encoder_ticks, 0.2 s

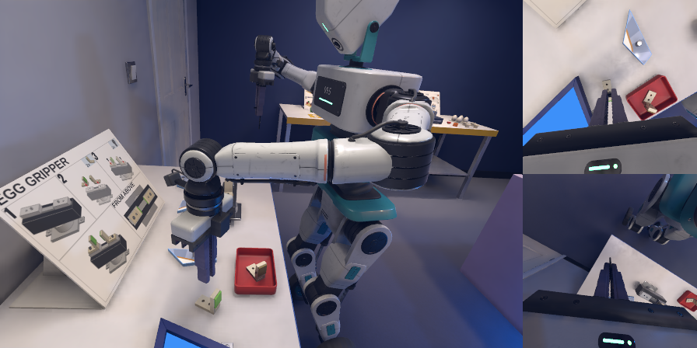R joints 112 71 -83 131 -66 106 -131, 306 -281 285, 1 0 -100, -25 97 -1, 4. L joints 86 53 -95 76 -90 82 -14, 530 378 89, -1 -1 -100, -59 -80 1, 9. Torso joints 383. Base. Camera 526 782 517, -21 -88 -43, -98 20 8
3323,2858,1101,3535,1293,3251,552,4,3029,2655,964,2914,1028,2975,1893,9,383,0,0,2048

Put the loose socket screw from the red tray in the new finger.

3323,2859,1101,3535,1294,3251,552,0,3011,2638,962,2876,1022,2955,1891,0,383,0,0,2048
